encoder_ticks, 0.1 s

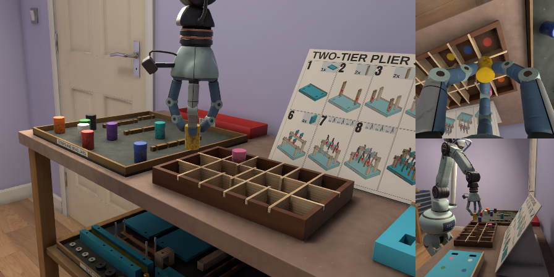R joints 14 13 112 4 46 -76, 402 -98 118, 0 1 -100, 50 87 0, 24, tips 0 -20 146, 19 10 146, -16 10 146. Torso joints 230. Base. Camera 84 -712 280, 48 84 -26, 87 -49 4
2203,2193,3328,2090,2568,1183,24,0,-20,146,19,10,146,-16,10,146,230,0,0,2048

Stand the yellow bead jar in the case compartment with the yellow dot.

2262,2221,3283,2096,2585,1122,10,0,-11,142,6,3,140,-5,3,140,230,0,0,2048
